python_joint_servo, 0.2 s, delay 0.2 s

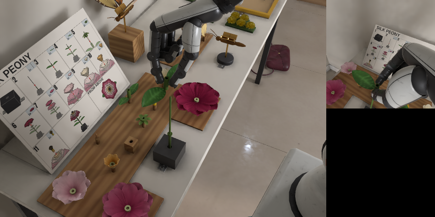R joints 27 -8 129 36 67 -84, 481 -2 1040, -9 41 -91, 96 29 4, 1, tips 21 49 177, 23 81 178, 9 62 103, -14 57 92, -31 55 82. Torso joints 491. Camera 161 460 1540, 40 -55 -73, -82 -58 0
arm.servo_j([0.474, -0.146, 2.246, 0.624, 1.166, -1.469])
arm.gripper.move(0.001)
arm.move_thumb(0.021, 0.049, 0.177)
arm.move_index(0.023, 0.081, 0.178)
arm.move_middle(0.009, 0.062, 0.103)
arm.move_ring(-0.014, 0.057, 0.092)
arm.move_little(-0.031, 0.055, 0.082)
torso.move(0.491)

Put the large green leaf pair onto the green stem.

arm.servo_j([0.495, -0.133, 2.274, 0.622, 1.169, -1.511])
arm.gripper.move(0.000)
arm.move_thumb(0.021, 0.050, 0.177)
arm.move_index(0.023, 0.080, 0.178)
arm.move_little(-0.030, 0.055, 0.082)
